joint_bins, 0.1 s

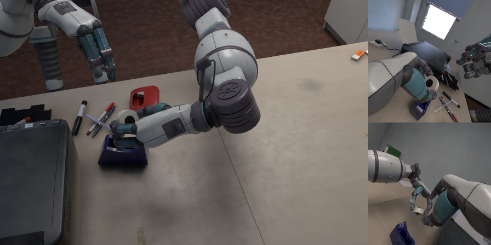R joints 45 14 -53 133 -6 -79 36, 554 149 291, 45 23 -86, 77 39 50, 38, tips 22 17 153, 22 97 155, 8 54 92. L joints 51 33 -22 79 105 -96 -13, 630 186 196, -69 -48 -55, -56 83 -2, 44, tips 22 -24 153, 34 -89 155, 8 -88 154. Torso joints 508. Camera 1114 191 764, -62 16 -77, 24 97 1

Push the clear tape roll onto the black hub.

127 127 127 124 126 132 129 85 127 124 128 127 133 128 128 128 129 129 129 126 130 131 125 128 64 128 128 128 128 128 128 128 128 128 128
